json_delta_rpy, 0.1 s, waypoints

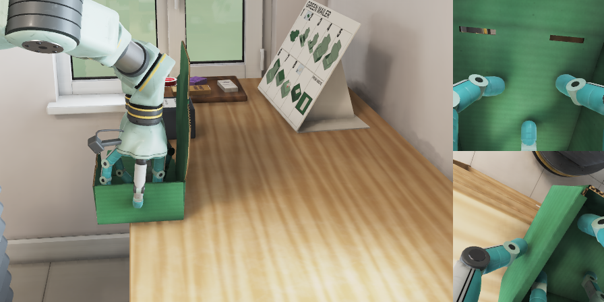R 491 -134 830, -11 6 -99, 5 100 5, 66, tips 0 -10 147, 56 32 147, -33 36 157. L 505 32 796, 1 0 -100, 82 57 1, 60, tips 0 40 146, 31 -18 145, -33 -19 145. Base. Camera 494 -1341 1355, 12 93 -34, 99 -13 0

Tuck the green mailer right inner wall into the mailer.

{"right": {"position": {"x": 3.5, "y": 2.9, "z": -21.0}, "rotation": {"roll": -3.1, "pitch": -5.5, "yaw": 2.5}, "thumb": {"thumb_x": 0.0, "thumb_y": 0.3, "thumb_z": -0.8}, "index": {"index_x": -0.4, "index_y": -0.1, "index_z": 0.0}, "middle": {"middle_x": -0.8, "middle_y": -2.8, "middle_z": 0.8}}, "left": {"position": {"x": -2.5, "y": 1.4, "z": -10.5}, "rotation": {"roll": 0.3, "pitch": 0.7, "yaw": 0.1}, "grip": 0.49, "thumb": {"thumb_x": 0.0, "thumb_y": 2.9, "thumb_z": 0.7}, "index": {"index_x": 5.1, "index_y": -2.7, "index_z": 1.8}, "middle": {"middle_x": -4.3, "middle_y": -2.5, "middle_z": 1.4}}, "base": {"forward": 0.0, "left": -0.2, "turn_left": -0.1}}
